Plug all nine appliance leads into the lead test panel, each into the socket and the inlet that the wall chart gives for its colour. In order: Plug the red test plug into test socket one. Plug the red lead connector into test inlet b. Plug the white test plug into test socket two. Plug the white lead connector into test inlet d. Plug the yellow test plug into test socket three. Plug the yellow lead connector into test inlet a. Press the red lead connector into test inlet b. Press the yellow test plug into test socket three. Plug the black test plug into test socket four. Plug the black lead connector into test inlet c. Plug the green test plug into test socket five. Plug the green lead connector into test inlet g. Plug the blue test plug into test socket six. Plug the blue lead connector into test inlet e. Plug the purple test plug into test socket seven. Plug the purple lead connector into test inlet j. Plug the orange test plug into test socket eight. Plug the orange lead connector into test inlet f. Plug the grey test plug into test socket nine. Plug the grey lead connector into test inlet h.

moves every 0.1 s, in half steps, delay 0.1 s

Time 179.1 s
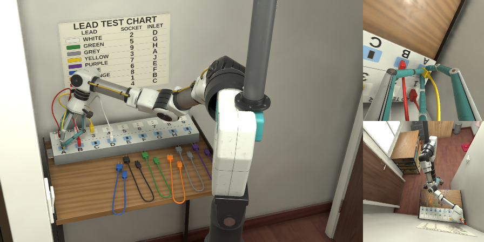C533 R396805662466591476409462482010t500495695i513505699m486504698e501738633

R504494498
R502494500
R500496500
R500498500
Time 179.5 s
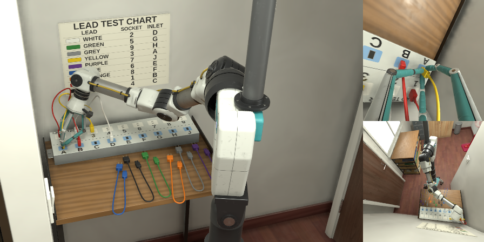C533 R396805662467591476409462482010t500495696i513505699m485504698e501738633

R500500500
hold
R502504500
R500504500
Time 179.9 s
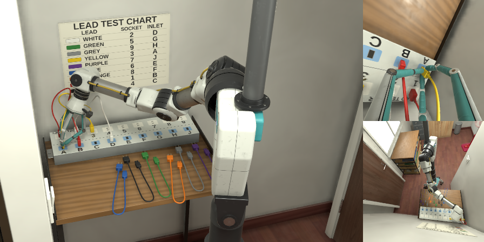C533 R396805662467591476409462482010t500495696i513505699m485504698e501738633

hold
R500504498
R502504496
R504502496
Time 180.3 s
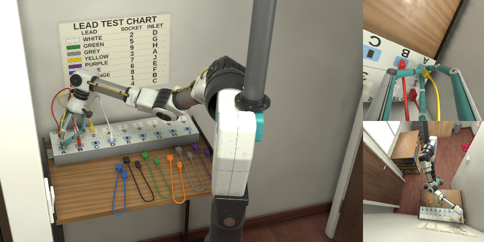C533 R396805662466591476409462482010t500495695i513505699m485504698e500737633

R506502496
R506502500
hold
R504504500
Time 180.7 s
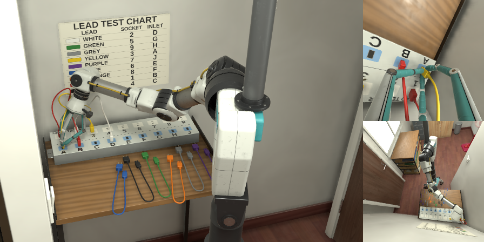C533 R396805662466591476409462482010t500495695i513505699m485504698e501738633

R502506498
R502508498
hold
hold
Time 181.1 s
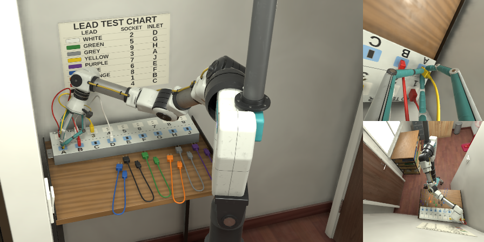C533 R396805662466591476409462482010t500495695i513505699m485504698e500738633

R504500498
R504494498500496500500
R502492498502484500500
R498492498502474502500
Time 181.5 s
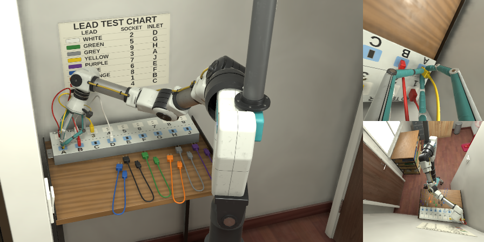C533 R396805662467591476409462481010t500495695i513505699m485504698e501738633

R498494498502476502500
R498496498
R500498500
hold
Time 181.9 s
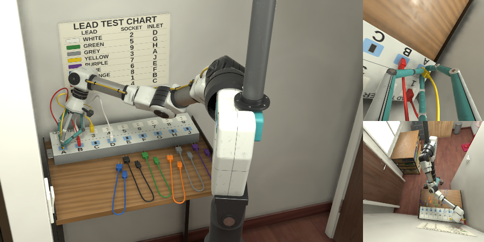C533 R396805662469591473412461471010t500494696i513505699m485503698e498735634

R500500500
R500502500
hold
R500504500
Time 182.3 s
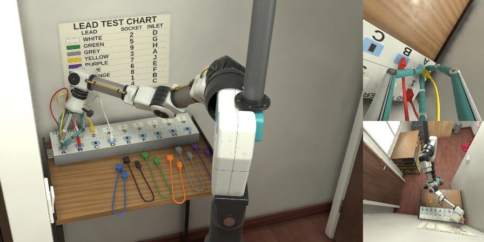C533 R396805662469591473412461471010t500495696i513505699m485504698e498735634

R500506500
hold
hold
hold
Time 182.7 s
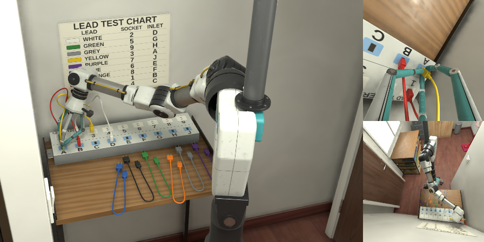C533 R396805662469591473413461471010t500495695i513505699m485504698e498735634

R500504500
R500498500i476488490m526490490
R502498500
hold
